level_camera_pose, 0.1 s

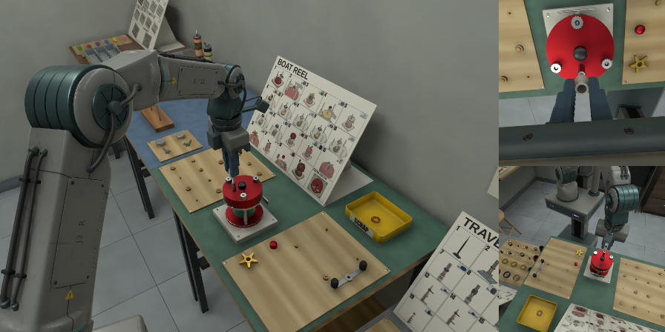R -71 552 715, 0 100 -1, 52 -1 -86, 15. Camera 731, -3 61 79, 100 5 0
R482638429500600499552499414015

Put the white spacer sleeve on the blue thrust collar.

R482641429500600499552499414010
